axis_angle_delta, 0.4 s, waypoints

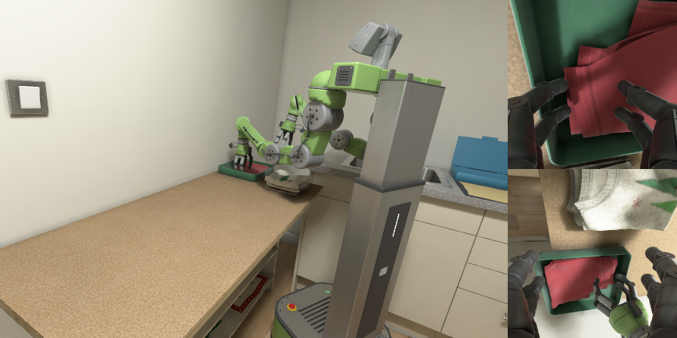R 498 37 187, 4 22 -97, -56 81 16, 125, tips 18 -71 147, 18 70 147, -18 71 147, -18 -70 147. L 610 201 45, 8 -15 -99, 49 -85 17, 56, tips 18 36 147, 18 -36 147, -18 -35 147, -18 37 146. Base. Camera -632 944 466, 80 -53 -28, -52 -85 10

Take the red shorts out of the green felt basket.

right position: 0.1 0.0 0.0; rotation: -0.73 0.35 -0.58 0.6; gripper: 12.5; thumb: 0.0 0.0 0.0; index: 0.0 0.0 0.0; middle: 0.0 0.0 0.0; ring: 0.0 0.1 0.0
left position: -1.2 2.0 -0.1; gripper: 5.7; thumb: 0.0 0.0 0.0; index: 0.0 -0.1 -0.1; middle: 0.0 -0.3 0.0; ring: 0.0 0.0 0.0
base: 0.0 0.0 0.0
